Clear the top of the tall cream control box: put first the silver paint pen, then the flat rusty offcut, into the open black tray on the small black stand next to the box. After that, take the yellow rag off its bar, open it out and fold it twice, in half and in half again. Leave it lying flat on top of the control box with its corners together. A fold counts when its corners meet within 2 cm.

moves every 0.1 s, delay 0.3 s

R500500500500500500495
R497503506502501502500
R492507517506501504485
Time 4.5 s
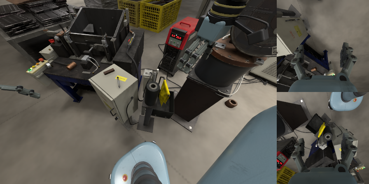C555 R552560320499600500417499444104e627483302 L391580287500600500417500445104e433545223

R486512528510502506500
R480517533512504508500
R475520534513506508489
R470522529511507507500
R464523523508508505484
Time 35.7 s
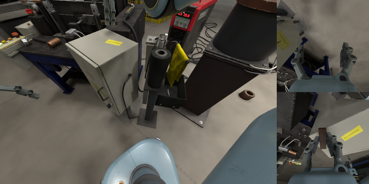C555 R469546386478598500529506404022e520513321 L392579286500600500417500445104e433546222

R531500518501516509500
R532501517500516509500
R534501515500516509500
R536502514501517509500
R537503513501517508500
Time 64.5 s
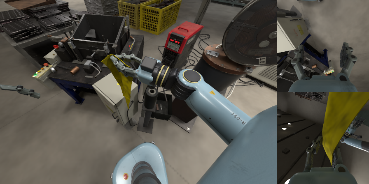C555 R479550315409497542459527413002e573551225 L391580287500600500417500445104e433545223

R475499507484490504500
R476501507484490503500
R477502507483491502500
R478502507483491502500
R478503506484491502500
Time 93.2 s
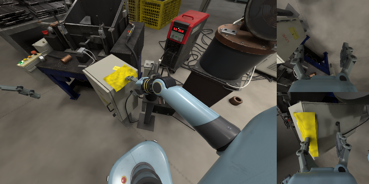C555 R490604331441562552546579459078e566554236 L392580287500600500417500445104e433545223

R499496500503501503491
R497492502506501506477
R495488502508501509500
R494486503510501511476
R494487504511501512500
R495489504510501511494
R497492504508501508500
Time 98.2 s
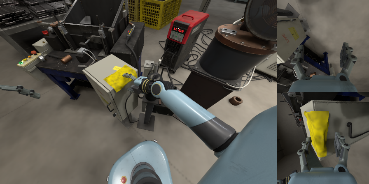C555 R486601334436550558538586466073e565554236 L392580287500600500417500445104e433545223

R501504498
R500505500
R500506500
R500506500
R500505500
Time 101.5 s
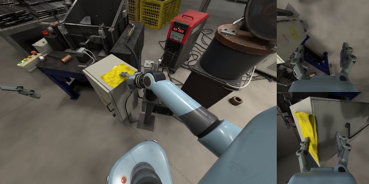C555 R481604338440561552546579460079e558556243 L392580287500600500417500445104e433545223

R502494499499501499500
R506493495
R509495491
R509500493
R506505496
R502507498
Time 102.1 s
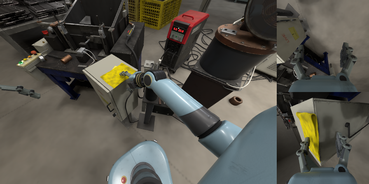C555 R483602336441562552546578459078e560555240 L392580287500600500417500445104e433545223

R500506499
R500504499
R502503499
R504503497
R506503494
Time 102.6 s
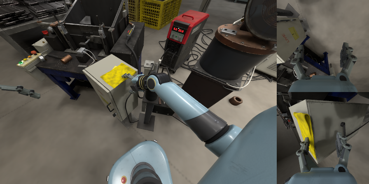C555 R485604335441561552546579459079e561555239 L392580287500600500417500445104e433545223

R508503492
R508502493
R506502495
R503502497
R501498499
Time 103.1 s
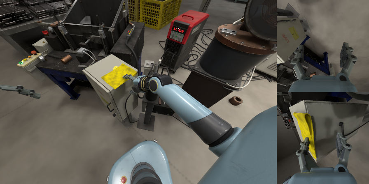C555 R487604333441561553545579459079e564554237 L392580287500600500417500445104e433545223

R500494499500500499495
R498491501502500502500
R496491503505501506494
R496494504506501507500
R496497503507501507492
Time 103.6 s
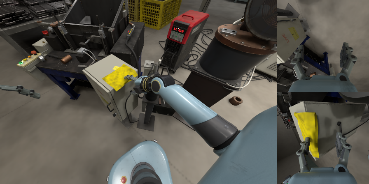C555 R488602331441561553546579459074e565554236 L392580287500600500417500445104e433545223

R495498503508501509500
R494499504509501510493
R495498505508501509500
R496498505506501507500
R498498503
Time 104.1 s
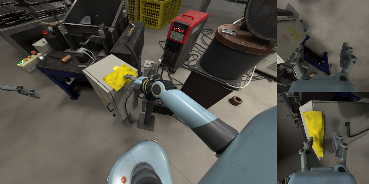C555 R485600334434542562531591471056e565554235 L392580287500600500417500445104e433545223

R500499501501500501500
R500499500
hold
hold
R498498501501500500500
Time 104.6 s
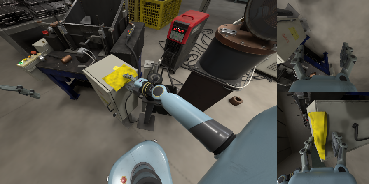C555 R484600335432535564525594476056e565554236 L392580287500600500417500445104e433545223

R497497502502500501500
R498497502
R499496501500500500494
R500494500
R501494499500500500486
R502494498
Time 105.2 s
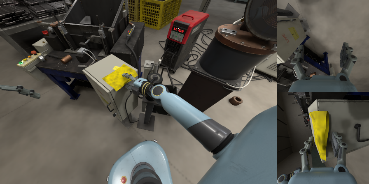C555 R483599336432533565524594477056e564554236 L392580287500600500417500445104e433545223

R503493497500500500487
R504494496
R504495496
R503497497
hold
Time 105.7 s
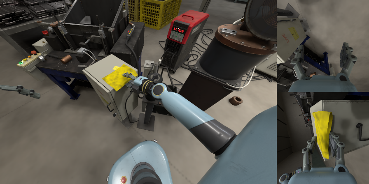C555 R484595335432534565524594477031e566554234 L392580287500600500417500445104e433545223

hold
R500499500500500500490
hold
R500500500
hold
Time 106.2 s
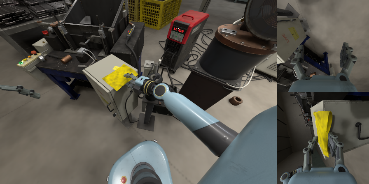C555 R485594334432534565525594477031e566553233 L392580287500600500417500445104e433545223

R500500501501500500495
R500501500
R500503499
hold
hold
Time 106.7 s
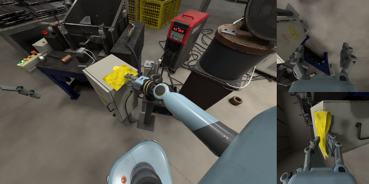C555 R485594334432533565525594478016e566554233 L392580287500600500417500445104e433545223

hold
R500500500500500500484
hold
hold
hold
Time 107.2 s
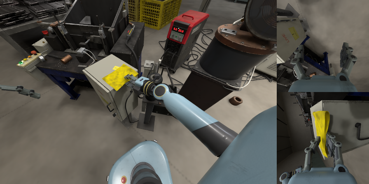C555 R485595334432533565525594478014e566554233 L392580287500600500417500445104e433545223

hold
hold
hold
hold
hold
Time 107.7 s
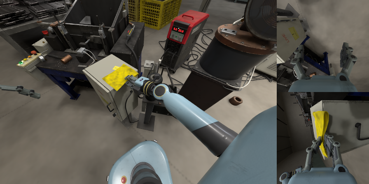C555 R485595334432533565525594478003e566554233 L392580287500600500417500445104e433545223

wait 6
R499497500496500497500
R499495500493499494500
R499494502490500490500
R499494502488500488500
R499493503487500487500
R498493503487500487500
R497493503487500487500
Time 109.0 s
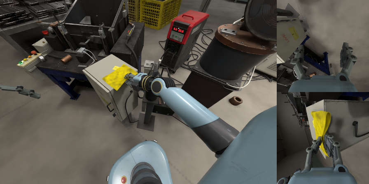C555 R484593335438553557539585463003e563554235 L392580287500600500417500445104e433545223

R497494503487500487500
R497494503488499489500
R497495502489499490500
R497495502488499490500
R496494503487499489500
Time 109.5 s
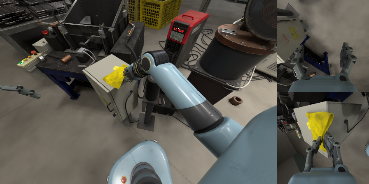C555 R483590336452577542556564447003e553556244 L392580287500600500417500445104e433545223

R495494504487499488500
R494494504487499488500
R494493504487499489500
R494493505488499490500
R493494506489499490500
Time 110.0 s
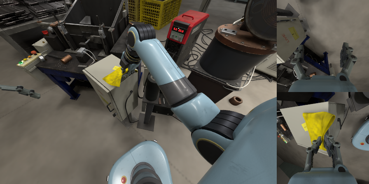C555 R482587338468592525566540436003e541555259 L392580287500600500417500445104e433545223

R492494507489499489500
R491494507490499489500
R490495508492499490500
R488498511494499491500
R486500513497500492500
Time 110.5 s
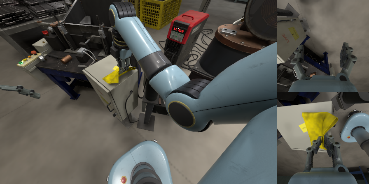C555 R478584342487599504572512432003e528548276 L392580287500600500417500445104e433545223

R485504514500500495500
R486508512502500497500
R489509510
R491508508
R495505505
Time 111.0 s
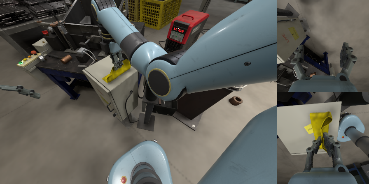C555 R470586348500600499573499432003e518539286 L392580287500600500417500445104e433545223

hold
hold
R500499500
hold
hold
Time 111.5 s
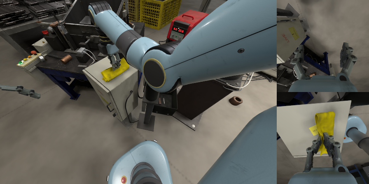C555 R468589351500600500573500432003e517538288 L392580287500600500417500445104e433545223

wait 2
R503499497500498500500
R505500495500496500500
R505500494500496500500
R504500495500497500500
hold
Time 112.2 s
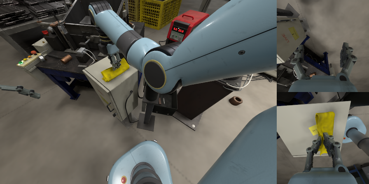C555 R469588350500600500575500434003e517538287 L392580287500600500417500445104e433545223

R501500499
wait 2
R500500498500496500500
R499500497500493500500
R499500496500494499500
R499500497500496499500
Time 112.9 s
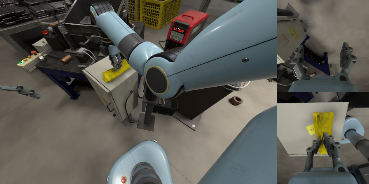C555 R470589348500600500578500437003e518540286 L392580287500600500417500445104e433545223

R499500498500497500500
hold
hold
hold
R503499496
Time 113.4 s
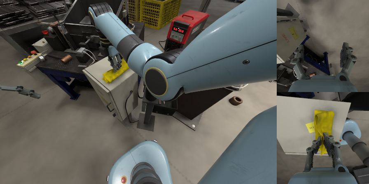C555 R469589347500600500582500443003e517540285 L392580287500600500417500445104e433545223

R505498493499500501500
R505497492
R506497493498501501500
R505498492498501501500
R505498493499500501500
R503499495499500501500
